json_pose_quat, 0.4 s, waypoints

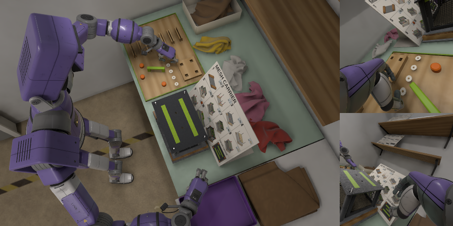R 516 -260 235, 14 53 -84, 60 63 50, 34, tips 15 23 124, 24 71 125, 6 71 125, -10 40 66. L 439 403 53, -2 2 -100, -95 31 3, 15, tips 17 -25 106, 17 -68 107, 6 -43 75, -10 -40 66. Base. Camera 454 -413 1414, -2 35 -94, 100 -8 -5
{"right": {"position": [0.516, -0.260, 0.235], "rotation": [0.024, -0.324, -0.902, -0.285], "gripper": 0.034, "thumb": [0.015, 0.023, 0.124], "index": [0.024, 0.071, 0.125], "middle": [0.006, 0.071, 0.125], "ring": [-0.010, 0.040, 0.066]}, "left": {"position": [0.439, 0.403, 0.053], "rotation": [0.004, 0.588, -0.809, -0.015], "gripper": 0.015, "thumb": [0.017, -0.025, 0.106], "index": [0.017, -0.068, 0.107], "middle": [0.006, -0.043, 0.075], "ring": [-0.010, -0.040, 0.066]}, "base": [0.000, 0.000, 0.000]}

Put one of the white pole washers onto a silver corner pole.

{"right": {"thumb": [0.015, 0.022, 0.124]}, "left": {"position": [0.439, 0.407, 0.014], "rotation": [0.000, 0.583, -0.812, 0.001], "gripper": 0.016, "thumb": [0.017, -0.025, 0.107], "index": [0.017, -0.069, 0.108], "middle": [0.006, -0.044, 0.075]}}
